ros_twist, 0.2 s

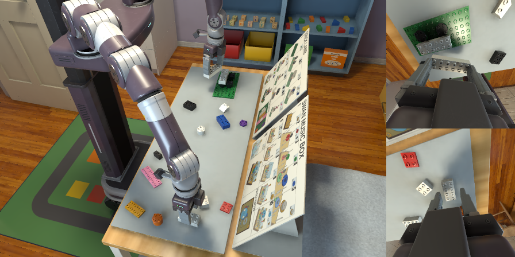R 471 -528 69, 0 -1 -100, -8 -100 1, 46. L 382 156 120, -8 0 -100, -40 -92 3, 89. Base. Camera 657 -958 873, -24 67 -70, 96 27 -6

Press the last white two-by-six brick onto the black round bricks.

right_twist: {linear: {x: 0.000, y: 0.000, z: 0.000}, angular: {x: 0.00, y: 0.00, z: 0.00}}
right_gripper: {position: 0.046}
left_twist: {linear: {x: 0.180, y: 0.101, z: -0.033}, angular: {x: 0.06, y: -0.06, z: 1.29}}
left_gripper: {position: 0.079}
cmd_vel: {linear: {x: 0.000, y: 0.000}, angular: {z: 0.00}}
